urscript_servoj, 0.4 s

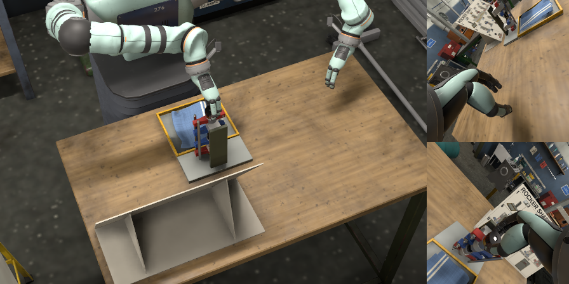R joints 129 36 -95 105 106 -86 124, 474 45 204, 0 0 -100, 100 1 0, 29, tips 15 18 105, 18 60 106, 3 60 105. L joints 67 110 -77 98 158 -58 -51, 433 459 103, 0 0 -100, -64 77 0, 40, tips 13 -13 104, 18 -65 105, 3 -66 105. Torso joints 222. Base. Camera 1533 -394 1549, -56 24 -79, 40 92 -1
servoj([2.2568, 0.6270, -1.6659, 1.8265, 1.8569, -1.4949, 2.1555]) # right
rq_move(164) # right
set_thumb([0.015, 0.018, 0.105]) # right
set_index([0.018, 0.060, 0.106]) # right
set_middle([0.003, 0.060, 0.105]) # right
servoj([1.1712, 1.9150, -1.3390, 1.7129, 2.7525, -1.0040, -0.8872]) # left
rq_move(127) # left
set_thumb([0.013, -0.013, 0.104]) # left
set_index([0.018, -0.065, 0.105]) # left
set_middle([0.003, -0.066, 0.105]) # left
set_torso([0.222])
set_base([0.000, 0.000, 0.0000])

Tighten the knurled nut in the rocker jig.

servoj([1.9144, 0.8080, -1.3604, 1.8378, 1.8087, -1.1484, 0.9612]) # right
rq_move(146) # right
set_thumb([0.014, 0.015, 0.105]) # right
set_index([0.018, 0.062, 0.106]) # right
set_middle([0.003, 0.063, 0.105]) # right
servoj([1.1705, 1.9143, -1.3397, 1.7099, 2.7545, -1.0054, -0.8896]) # left
set_thumb([0.013, -0.012, 0.104]) # left
